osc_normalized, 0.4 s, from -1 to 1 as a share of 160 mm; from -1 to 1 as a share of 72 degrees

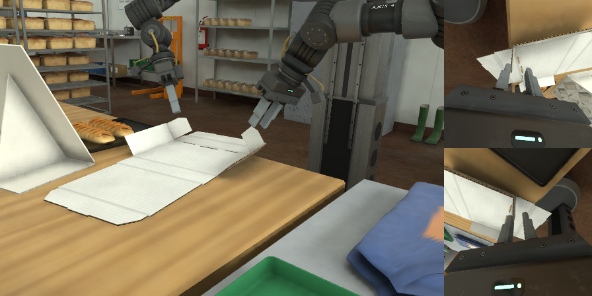R 403 -285 86, 4 40 -91, -72 -62 -31, 20. L 377 -22 91, 14 -47 -87, 96 -16 25, 30. Base. Camera 1137 483 305, -74 -60 -30, -64 77 3

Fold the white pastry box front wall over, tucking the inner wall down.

[-0.275, -0.101, -0.068, -0.103, -0.333, 0.271, 0.64, 0.208, 0.147, -0.006, 0.062, -0.200, -0.157, 0.46, 0.000, 0.000, 0.000]
